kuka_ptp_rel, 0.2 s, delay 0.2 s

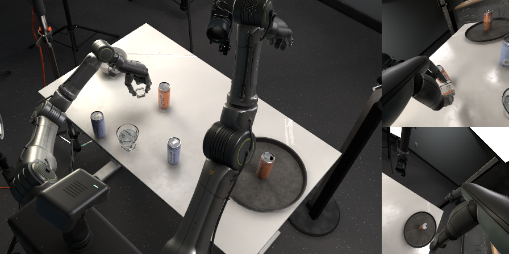R joints 123 13 34 15 -117 21, 710 -29 695, 0 0 -100, 100 0 0, 114, tips 18 -13 147, 25 124 148, 5 125 149, -15 125 145, -33 123 122. L joints 38 52 82 76 -87 -16, 698 468 153, -5 -18 -98, -86 50 -5, 18, tips 18 -31 148, 18 -81 149, 8 -52 79, -12 -49 70, -26 -49 64. Torso joints 759. Camera -119 -461 1534, 48 37 -80, 67 -74 5

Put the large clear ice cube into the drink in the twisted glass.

L: PTP_REL {A1 -0.64, A2 0.03, A3 2.74, A4 3.35, A5 -3.27, A6 -3.99}
L: GRIP(3.1)
